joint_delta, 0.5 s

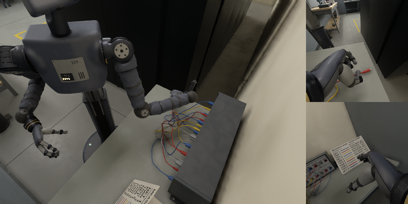R joints -43 8 9 138 74 -43 -2, 314 -115 242, 22 86 -46, 97 -14 20, 96, tips 15 -12 123, 21 106 124, 4 106 125, -13 107 122, -28 104 102. L joints 26 8 100 87 -74 -95 139, 7 587 72, -40 32 -86, 63 78 0, 11, tips 18 -28 106, 17 -65 108, 6 -43 74, -10 -40 66, -21 -39 59. Torso joints 881. Base. Camera 749 209 979, -62 16 -77, 22 98 3

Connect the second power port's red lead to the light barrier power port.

R500500500500499500500500t500500500i500500500m500500500r500500500l500500500 L484514524440516521542501t500500500i500500500m500500500r500500500l500500500
